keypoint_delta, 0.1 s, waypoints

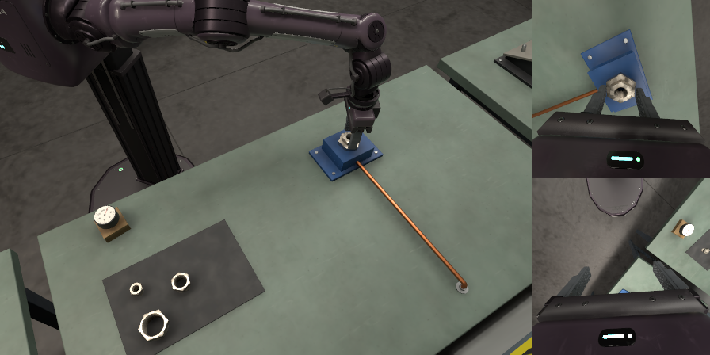R -639 445 476, 0 100 0, 94 0 -35, 110. L 215 713 607, 0 100 0, -3 0 100, 51. Base. Camera 1642, 0 83 56, 100 0 0

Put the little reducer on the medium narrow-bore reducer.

R500500500500500500500500500 L499481499494500500509500501 B500500499
